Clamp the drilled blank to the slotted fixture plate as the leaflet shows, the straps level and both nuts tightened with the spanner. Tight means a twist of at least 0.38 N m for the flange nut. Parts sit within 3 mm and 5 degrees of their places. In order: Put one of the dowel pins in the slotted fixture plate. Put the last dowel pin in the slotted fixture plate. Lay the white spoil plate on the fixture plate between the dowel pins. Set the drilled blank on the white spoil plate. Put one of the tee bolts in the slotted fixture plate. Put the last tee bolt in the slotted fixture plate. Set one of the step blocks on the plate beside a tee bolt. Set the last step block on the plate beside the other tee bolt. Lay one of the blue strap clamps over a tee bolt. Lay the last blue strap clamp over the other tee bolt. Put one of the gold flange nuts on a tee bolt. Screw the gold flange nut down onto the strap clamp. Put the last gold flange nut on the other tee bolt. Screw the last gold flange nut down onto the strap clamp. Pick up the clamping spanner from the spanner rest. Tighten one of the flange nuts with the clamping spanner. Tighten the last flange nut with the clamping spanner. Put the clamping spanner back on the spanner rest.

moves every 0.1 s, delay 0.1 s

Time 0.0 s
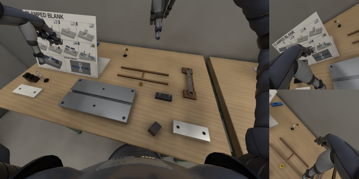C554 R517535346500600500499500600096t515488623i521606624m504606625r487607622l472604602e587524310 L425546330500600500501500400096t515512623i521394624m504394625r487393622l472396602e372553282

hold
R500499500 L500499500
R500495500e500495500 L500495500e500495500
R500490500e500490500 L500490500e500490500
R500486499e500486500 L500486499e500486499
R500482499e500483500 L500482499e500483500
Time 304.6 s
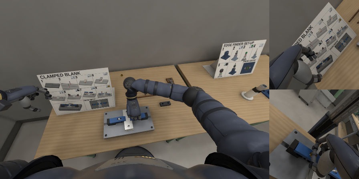C554 R501647309500600496520496402000t518534606i521546605m507543569r490540561l479539555e565591308 L390600307501600500483500401049t515485624i524422625m506421625r490460566l479461560e365555206

Rm500500497r500500497l500500498
R501501498t501504497i500496498m500500497l500500498
R500502498t501507497i500495498m500500497r500501498l500501498
Rm500500497r500501498l500501498
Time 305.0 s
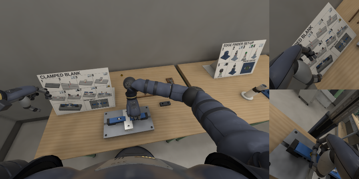C554 R500647309500600496520496402000t518535606i520546605m507543566r490540558l479540553e564591309 L390600307500600500483500401049t515485624i524422625m506421625r490460566l479461560e365555206

R501501498i501495497m500501498
Rr500501499l500501499
Rm500501499l500501499
Rm500501499r499501499
R500500499t501506497i501497497m500501500r499501500
Rt500499500i499507500m500500502r500499502l500499501
Rt499494500i497519502m500500506r500499505l501498506
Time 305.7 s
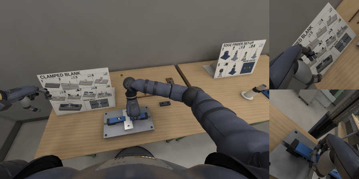C554 R500647309500600496520496402000t518535606i520547605m507545564r490541557l478541551e564591309 L390600307500600500483500401049t515485624i524422625m506421625r490460566l479461560e365555206

Rt499493499i497521502m500499506r500498506l501498508
Rt499491501r500500503
Rt500495501i499508501m499500505r500500502
Rm500499505r500500502
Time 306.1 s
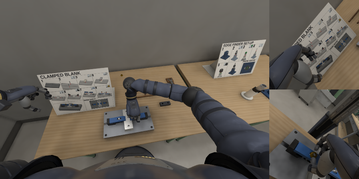C554 R500647309500600496520496402014t517527606i517567607m507544569r490540562l479539559e564591309 L390600307500600500483500401049t515485624i524422625m506421625r490460566l479461560e365555206

Ri500501500l500500501
Rr500500502
Rm500500501r500500502
hold
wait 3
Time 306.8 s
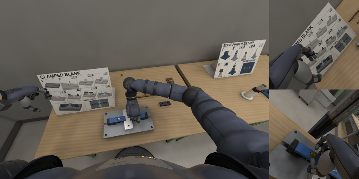C554 R500647309500600496520496402016t517525607i517569608m506543575r490540566l479539560e564591309 L390600307500600500483500401049t515485624i524422625m506421625r490460566l479461560e365555206

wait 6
Rt500498499i500502500
hold
hold
hold
R501494500
R501484500e503486508
R500479501e504477512
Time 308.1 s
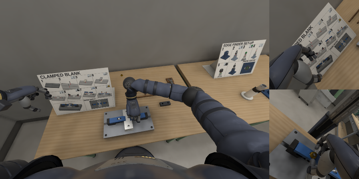C554 R500645309500600496520496402018t517523606i517571608m506543575r490540566l479539560e565588310 L390600307500600500483500401049t515485624i524422625m506421625r490460566l479461560e365555206

R500481501e503477511
R500487500e502483507
hold
hold
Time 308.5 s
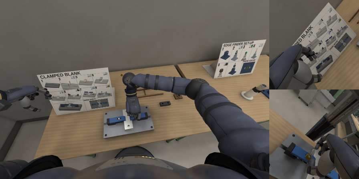C554 R500638309500600496520496402018t517523606i517571608m506543575r490540566l479539560e565582313 L390600307500600500483500401049t515485624i524422625m506421625r490460566l479461560e365555206

hold
B500500503
B500500511
B500500524
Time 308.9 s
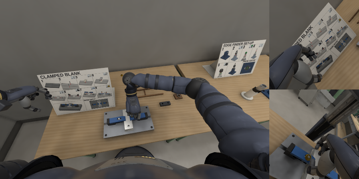C554 R500638309500600496520496402018t517523606i517571608m506543575r490540566l479539560e565582314 L390600307500600500483500401049t515485624i524422625m506421625r490460566l479461560e365555205

L499500499 B500500537
B500500548
L498500498 B500500557
R499499499 B500500565
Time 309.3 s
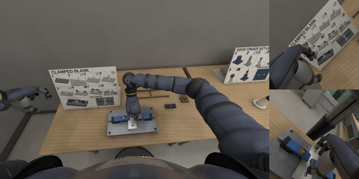C554 R500638309500600496520496402018t517523606i517571608m506543575r490540566l479539560e565582313 L389600307500600500483500401049t515485624i524422625m506421625r490460566l479461560e365555206

B500500572
B500500576
R500500500 L500500499 B500500578
B500500577
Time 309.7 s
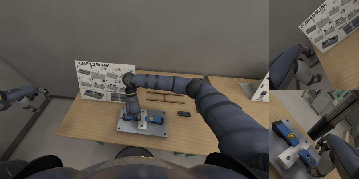C554 R500638309500600496520496402018t517523606i517571608m506543575r490540566l479539560e562582315 L389600307500600500483500401049t515485624i524422625m506421625r490460566l479461560e366555201

B500500575
B500500570
B500500564
B500500555
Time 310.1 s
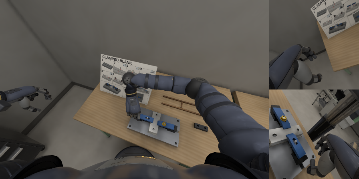C554 R500638309500600496520496402018t517523606i517571608m506543575r490540566l479539560e563582315 L389601307501600500483500401049t515485624i524422625m506421625r490460566l479461560e366555202

B500500546
L501499501 B500500534
B500500522
L502500501 B500500510
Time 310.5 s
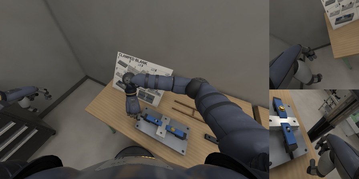C554 R500638309500600496520496402018t517523606i517571608m506543575r490540566l479539560e565582314 L389600307501600500483500401049t515485624i524422625m506421625r490460566l479461560e366555205

R502500500 L502500502
hold
hold
R500500500 L500500499
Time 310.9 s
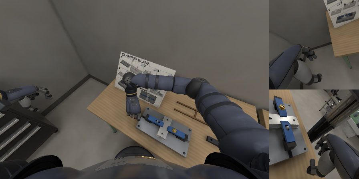C554 R500638309500600496520496402018t517523606i517571608m506543575r490540566l479539560e565582313 L390600307500600500483500401049t515485624i524422625m506421625r490460566l479461560e365555206

hold
hold
hold
R500480500500505500500
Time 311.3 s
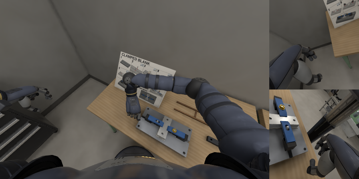C554 R500638309500600496520496402018t517523606i517571608m506543575r490540566l479539560e566582313 L390600307500600500483500401049t515485624i524422625m506421625r490460566l479461560e365555206

R500459500500511500500
R501445500500514500500
R502440500500516500500e516473506
R503437501500518500500
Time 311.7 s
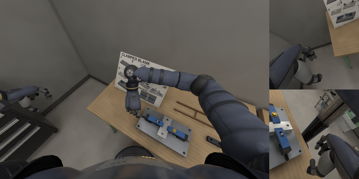C554 R500620309499600496504496400019t517523606i517571608m506543575r490540566l479539560e572573315 L390600307500600500483500401049t515485624i524422625m506421625r490460566l479461560e365555206

R506439505500519500500
R515448511499522500500
R524459518499526500500
R533474525500529499500e543484486
